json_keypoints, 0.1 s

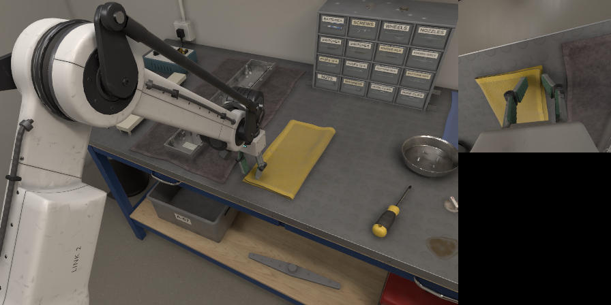R 713 33 931, 0 0 -100, 5 100 0, 32. Camera 136 -323 1671, 58 43 -69, 50 -86 -11
{"arm": {"points": [713.4, 33.6, 1051.5, 712.0, 7.4, 931.5, 714.3, 59.3, 931.4]}}

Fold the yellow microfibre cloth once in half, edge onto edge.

{"arm": {"points": [710.2, 38.3, 1093.5, 708.6, 8.6, 973.5, 711.3, 67.4, 973.4]}}
